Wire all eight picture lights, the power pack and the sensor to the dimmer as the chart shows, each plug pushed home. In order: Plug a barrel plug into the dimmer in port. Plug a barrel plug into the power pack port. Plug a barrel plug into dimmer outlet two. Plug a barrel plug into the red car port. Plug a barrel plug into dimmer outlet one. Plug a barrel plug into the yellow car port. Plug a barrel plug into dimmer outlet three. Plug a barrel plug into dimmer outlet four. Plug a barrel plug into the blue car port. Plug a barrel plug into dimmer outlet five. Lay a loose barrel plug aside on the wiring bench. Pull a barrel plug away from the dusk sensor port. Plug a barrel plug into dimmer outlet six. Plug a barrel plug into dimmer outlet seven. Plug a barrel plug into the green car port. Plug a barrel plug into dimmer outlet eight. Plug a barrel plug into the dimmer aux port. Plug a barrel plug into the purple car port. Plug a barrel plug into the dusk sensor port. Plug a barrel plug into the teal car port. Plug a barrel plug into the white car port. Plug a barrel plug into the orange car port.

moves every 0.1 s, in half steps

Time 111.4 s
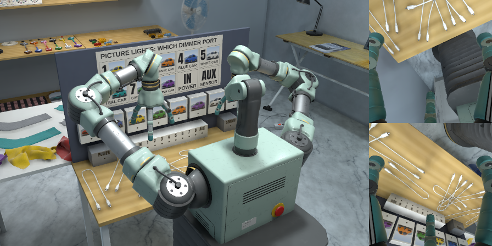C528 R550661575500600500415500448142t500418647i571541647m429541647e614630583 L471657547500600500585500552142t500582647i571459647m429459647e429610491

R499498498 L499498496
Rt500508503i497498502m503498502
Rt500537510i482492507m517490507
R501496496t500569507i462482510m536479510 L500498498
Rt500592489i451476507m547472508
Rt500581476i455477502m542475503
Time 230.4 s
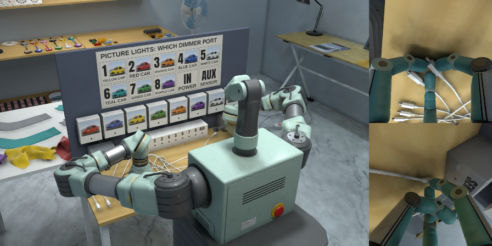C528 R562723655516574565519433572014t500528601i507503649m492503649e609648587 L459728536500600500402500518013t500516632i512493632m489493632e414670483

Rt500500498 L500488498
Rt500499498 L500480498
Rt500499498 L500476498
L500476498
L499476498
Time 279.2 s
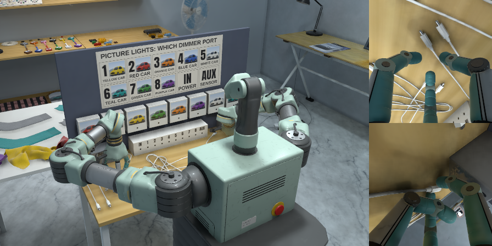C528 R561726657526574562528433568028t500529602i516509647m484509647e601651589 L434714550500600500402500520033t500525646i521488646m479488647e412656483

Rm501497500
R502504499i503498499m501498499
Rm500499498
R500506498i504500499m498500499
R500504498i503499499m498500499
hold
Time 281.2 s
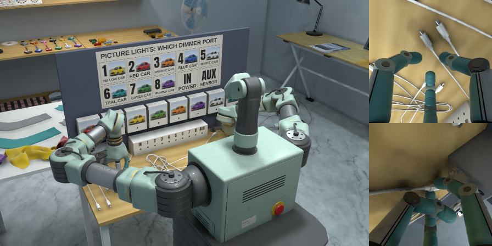C528 R561726657526574562528433569023t500529602i513507647m487508647e601650589 L434714550500600500402500520033t500525646i521488646m479488647e412656483

Ri496498500m504498500
Ri496498500m504498500
R501498496i496498500m504498500
Ri496498500m504498500
hold
Rt500499499i495497499m505498500
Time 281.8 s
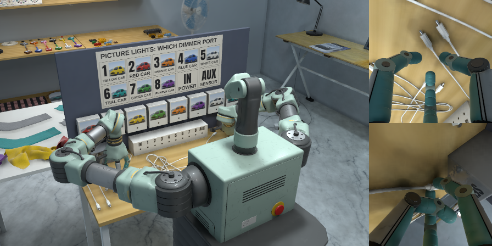C528 R561725657526574562528433569021t500529602i511506649m488507649e601650589 L434714550500600500402500520033t500525646i521488646m479488647e412656483

Ri493496497m506497499
Ri491495495
hold
hold
hold
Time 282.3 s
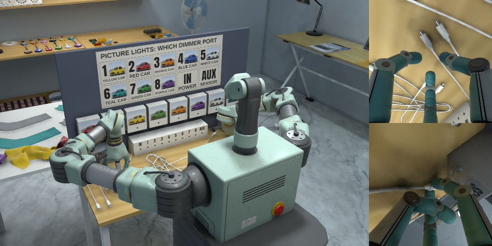C528 R561725657526574562528433568019t500528601i509505648m487506650e601650589 L434714550500600500402500520033t500525646i521488646m479488647e412656483

hold
hold
hold
hold
R502506499
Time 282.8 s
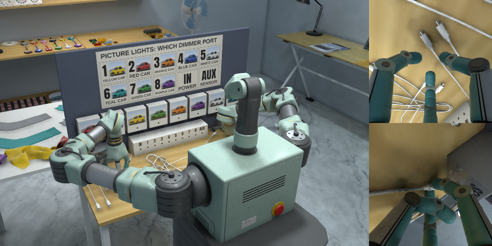C528 R561725657526574562528433568019t500528601i509505648m487506650e601650589 L434714550500600500402500520033t500525646i521488646m479488647e412656483

R502512499
hold
Rt500500498i496498498m505498498
Rt500500499i494496497 L502498500
Ri492495496
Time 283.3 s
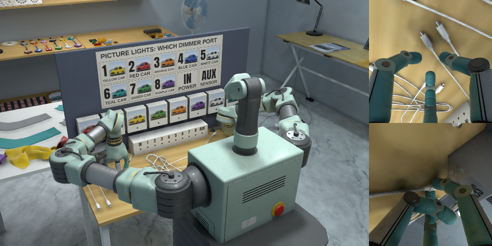C528 R561726657526574562528432568020t500528600i509506648m487507650e601650589 L434714550500600500402500520033t500525646i521488646m479488647e412656483

Rt500500501i491494495
hold
Rt500500498m504498499
Ri492494495
R504502499i492493495
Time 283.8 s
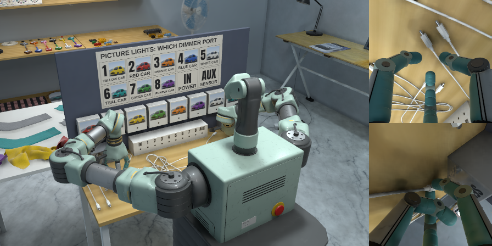C528 R561726657526574562528432568020t500528599i509505647m486507650e601650589 L434714550500600500402500520033t500525646i521488646m479488647e412656483

R504496499
R504490499
R503486497t500500501
R503484497
R501482496
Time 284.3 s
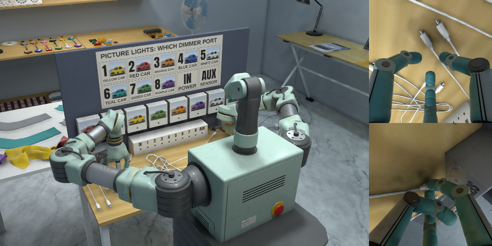C528 R561724657526574562528433569015t500528599i504499644m487506650e602649589 L434714550500600500402500520033t500525646i521488646m479488647e412656483

R501486496t500500501i502506502
Rt500499499i505507504
Ri505505503
Rt500499498i502501501
R500496498
R501494496501500502500
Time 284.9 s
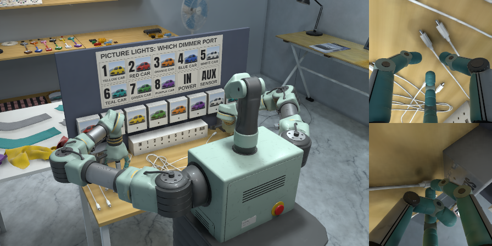C528 R561723657526574562528433569015t500527598i507504647m490505649e602648589 L434714550500600500402500520033t500525646i521488646m479488647e412656483

R498486489503506507500t500500501
R498476481506514512500t500501501
R496464474508524518500t500501502
R497458470511528523500t500501502
R497466479510532527500
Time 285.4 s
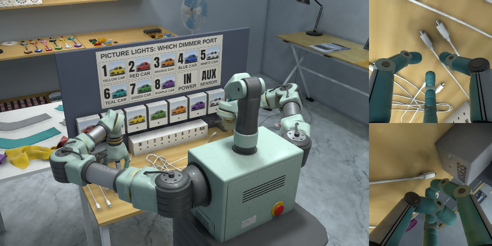C528 R561717652525574562546434560016t500528600i507504647m490505649e605646588 L434714550500600500402500520033t500525646i521488646m479488647e412656483

R499480487510532527500t500499498
R499492496510534527500t500499499
R498496500512534527500t500499498
R498498500512532527500
R500496500512532527500
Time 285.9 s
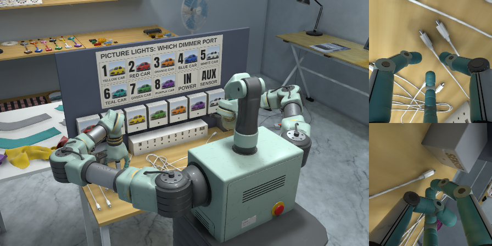C528 R560716652525575562573443539015t500527598i507504647m490505649e606647588 L434714550500600500402500520033t500525646i521488646m479488647e412656483

R500496500512532527500e496506501
R498496500512532527500t500501501
R498494500512532527500t500501502e491500502
R498494500510532527500t500501502
R500494500510532529500e496500501
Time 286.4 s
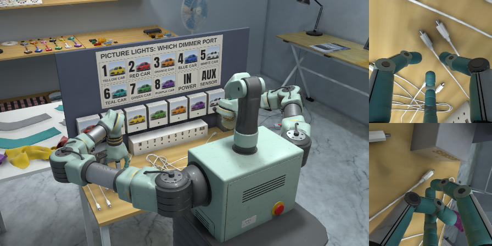C528 R560715652525575562590459514016t500528600i507504647m490505649e606648588 L434714550500600500402500520033t500525646i521488646m479488647e412656483

R500496500510532529500t500499498
R500494500512532529500t500499499e496502501
R500496500512532527500t500499499
R500494500510532527500t500500499e494500501 Le503506505
R500494500510532527500
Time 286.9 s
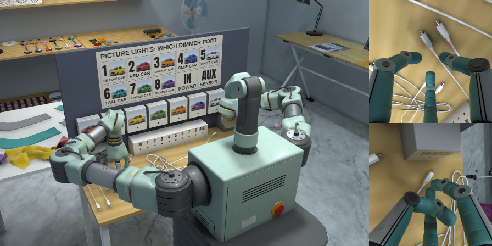C528 R560715653524575561597480487015t500527598i507504647m490505649e607648588 L434714550500600500402500520033t500525646i521488646m479488647e412656483

R500494500510532529500t500501500e496500501
R500496498510532529500t500500501
R502494500510532529500t500500502e496500501
R502494500510532527500t500500502
R502494500510532527500
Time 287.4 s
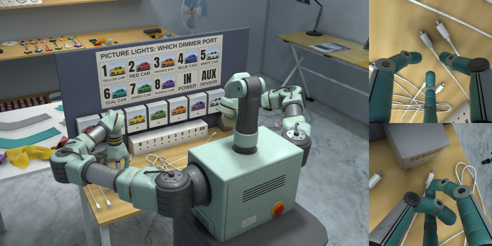C528 R560714654522576561593503462015t500527600i507504647m490505649e608648588 L434714550500600500402500520033t500525646i521488646m479488647e412657483

R500494498510532527500t500500498e496506501
R500496498510532529500t500499498
R502494499510532529500
R502494500510532529500e500506500
R502494500508532527500
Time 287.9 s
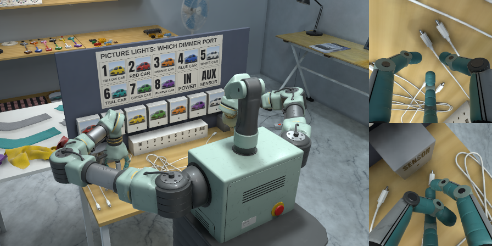C528 R560714654521576561577526441015t500527598i507504647m490505649e609649587 L434714550500600500402500520033t500525646i521488646m479488647e412657483

R500496500508532527500t500501500e491500502
R500496498508532527500t500501501
R502496499510534529500
R502494499510534529500t500501502
R502494499510534527500e498506501
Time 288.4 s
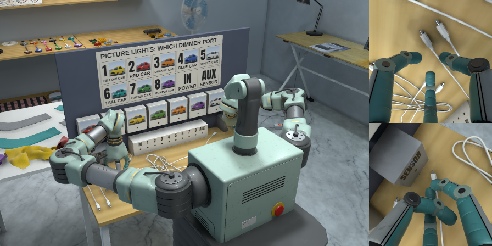C528 R561714654520577561551545427016t500528600i507504647m490505649e610650587 L434714550500600500402500520033t500525646i521488646m479488647e412657483

R502496499508532527500t500499499
R502494500510532527500t500499499e495500503
R504498499508534527500t500499499
R504496499510534527500t500500499
R504496499508534527500e498506501
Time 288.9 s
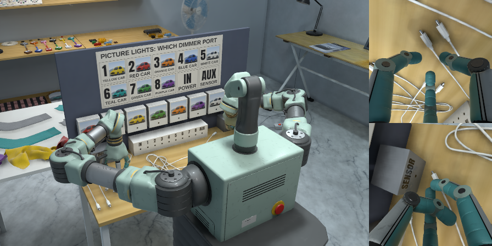C528 R561713655520577561520558421015t500527598i507504647m490505649e610651587 L434714550500600500402500520033t500525646i521488646m479488647e412657483

R504500501510534527500e496502501
R505506505508534527500t500500501
R506514510510532527500t500500502
R507522512508532527500t500501502
R507522512509528523500
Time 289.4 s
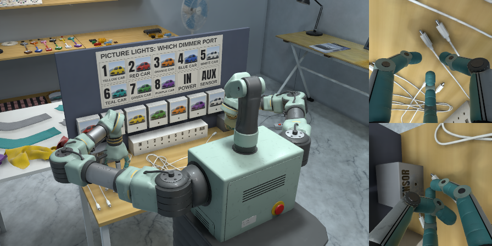C528 R562717657520577561487564424016t500528600i507504647m490505649e611653587 L434714550500600500402500520033t500525646i521488646m479488647e412657483

R506516510506524518500t500500498e487514503
R503508505504514511500t500499499
Rt500499499
Rt500499499
hold
Rt500501500
Rt500501501i504502500m496503500
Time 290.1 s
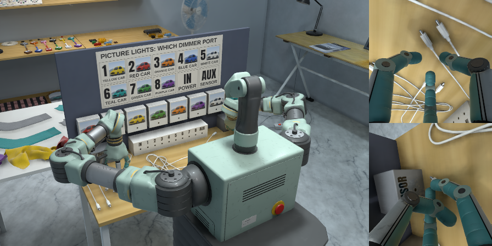C528 R563719658520577561476564427015t500527598i507504647m490505649e610655587 L434714550500600500402500520033t500525646i521488646m479488647e412657483

Rt500501502
Rt500500502i504502500
Ri504502500m496502500
Rt500499499i504503500m496502500
Ri504503500m496502500
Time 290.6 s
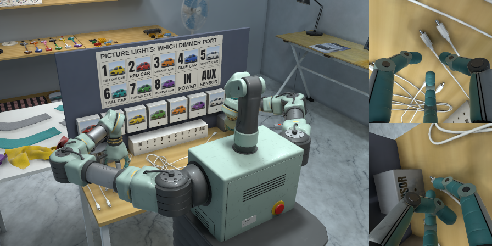C528 R563719658520577561476564427023t500527600i512507646m485509649e610655587 L434714550500600500402500520033t500525646i521488646m479488647e412657483

Rt500499498i504503500m496502499
hold
Ri502501500m499500498
Rt500501500m501499498
Rt500501501
hold
Rt500501502
Rt500501502
R500498498t500501503
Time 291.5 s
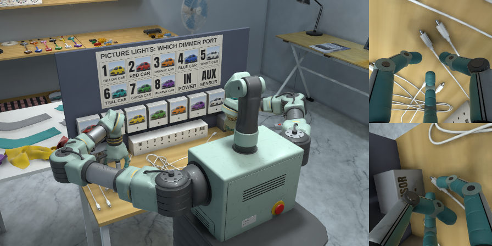C528 R563719658520577561476564427028t500528600i516510646m483509646e610655587 L434714550500600500402500520033t500525646i521488646m479488647e412657483

R500504498
R501512496502498500500
R501518496
R503518497500498500500
R502510499
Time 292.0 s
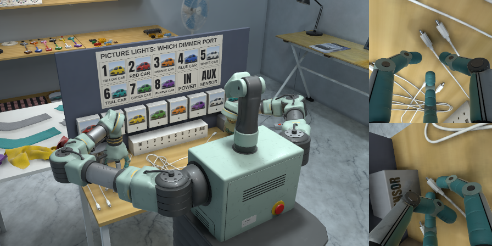C528 R563722658519577561477564427029t500529602i516510646m483509646e610657587 L434714550500600500402500520033t500525646i521488646m479488647e412657483

R500502498
hold
hold
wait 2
R500498498
R500500498
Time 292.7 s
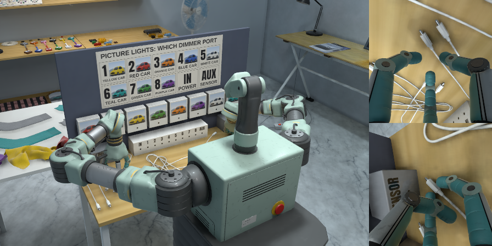C528 R563723658519577561477564427029t500529602i516510646m483509646e610657587 L434714550500600500402500520033t500525646i521488646m479488647e412657483

hold
hold
hold
hold
hold
R500498498
